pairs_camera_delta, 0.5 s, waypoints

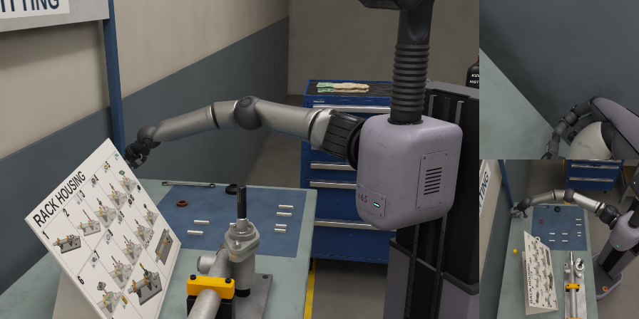R -354 95 1478, -4 94 33, -97 -11 20, 4, tips 15 26 90, 16 48 92, 6 37 56, -8 35 50. Base. Camera 572, -1 -95 -31

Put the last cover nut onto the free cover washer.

position x=+9 y=-22 z=-16 grip=-3 thumb thumb_x=-1 thumb_y=+2 thumb_z=-1 index index_x=+1 index_y=-4 index_z=-2 middle middle_x=+0 middle_y=+0 middle_z=+1 ring ring_x=+0 ring_y=+0 ring_z=+0 | base forward=+0 left=+0 turn_left=+0.0
